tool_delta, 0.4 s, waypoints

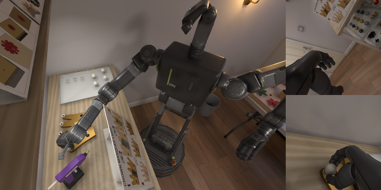R -381 837 315, 0 100 0, -96 0 28, 27, tips 16 26 124, 24 68 125, 6 67 125, -10 41 57, -22 41 52. L 567 735 257, 4 89 -45, 94 11 32, 60, tips 15 -9 124, 21 -84 125, 4 -84 125, -12 -85 122, -27 -84 111. Base. Camera 896, 4 75 66, 100 -5 0

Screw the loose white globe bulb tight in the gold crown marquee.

R500500500500500500485t501516496i499493499m500493497r500501500l500500500 L500500500t500500500i500500500m500500500r500499500l499497498 B500500500
